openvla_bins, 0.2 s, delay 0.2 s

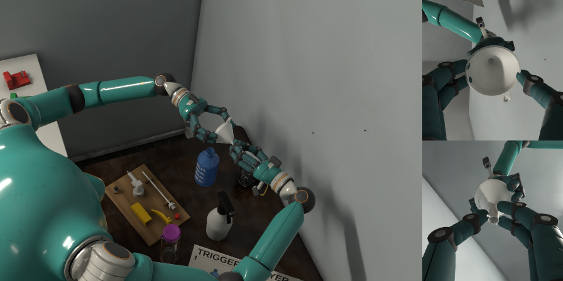R 78 15 1508, -69 -61 40, -61 18 -77, 10, tips 0 -13 145, 12 14 147, -12 14 147. L 29 -28 1533, 72 61 -35, 68 -49 55, 60, tips 0 40 145, 12 -37 146, -12 -36 146. Base. Camera 2300, 11 -56 -82

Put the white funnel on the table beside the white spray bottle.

128 128 128 128 128 128 1 128 126 128 128 129 128 128 127 128 128 128 128 128 128 128 91 128 128 128 128 128 128 128 128 128 128 128 128
